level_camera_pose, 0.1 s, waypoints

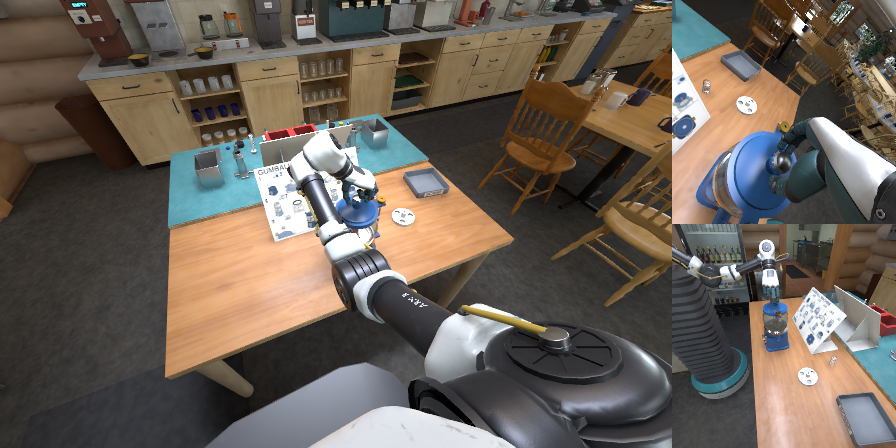R 64 523 570, -1 100 0, 95 1 32, 38, tips 15 20 124, 24 74 125, 6 73 125, -10 40 66, -21 40 59. Base. Head -25 48. Camera 838, 0 74 67, 100 0 0
R516631392499600500595501532038t500500500i500500500m500500500r500500500l500500500 B500500500 E500500

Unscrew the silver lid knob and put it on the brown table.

R516630392500600500600500506038t500499500i501500500l500500499 B500501500 E501500
